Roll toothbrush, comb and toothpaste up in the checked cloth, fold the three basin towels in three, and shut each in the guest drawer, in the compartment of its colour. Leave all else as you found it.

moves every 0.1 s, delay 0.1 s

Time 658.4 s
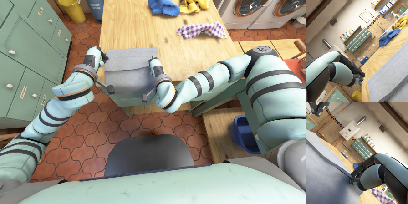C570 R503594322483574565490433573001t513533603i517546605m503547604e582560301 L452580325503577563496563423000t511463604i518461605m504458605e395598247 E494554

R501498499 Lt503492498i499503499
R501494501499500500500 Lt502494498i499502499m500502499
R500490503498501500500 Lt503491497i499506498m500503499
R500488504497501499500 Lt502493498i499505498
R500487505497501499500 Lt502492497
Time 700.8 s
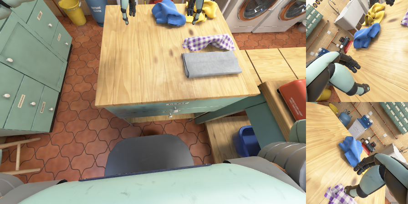C570 R544566361497600500489499599040t513513604i518565605m504566605e602521286 L478566364498600499465498406040t512487604i518434605m504434605e415526289 E494554

B524500501
B512500500
hold
hold
hold
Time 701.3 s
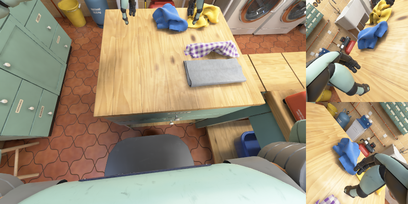C570 R544565360497600501489499599040t513513604i518565605m504566605e603521289 L478565363498600499465499406040t512487604i518434605m504434605e414526292 E494554

hold
hold
hold
hold
hold
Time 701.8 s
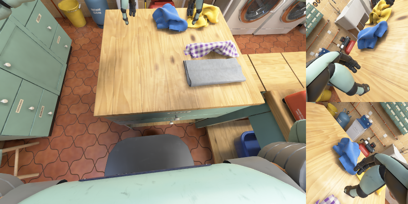C570 R544566361497600500488499599040t513513604i518565605m504566605e602521289 L478566364498600499465498406040t512487604i518434605m504434605e415527292 E494554

hold
hold
B500499495
B501497481
B501495465
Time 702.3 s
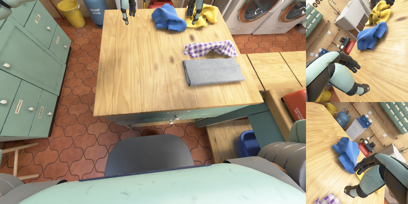C570 R544565361497600501488499599040t513513604i518565605m504566605e602521290 L478566364499600499465499406040t512487604i518434605m504434605e414527292 E494554

B501494457
B501495461
B501497475
hold
hold
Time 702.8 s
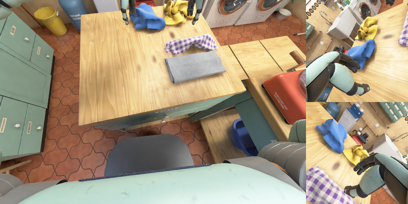C570 R543566361497600501488499599040t513513604i518565605m504566605e601521290 L477565364498600499465498406040t512487604i518434605m504434605e413527292 E494554

hold
hold
hold
hold
hold
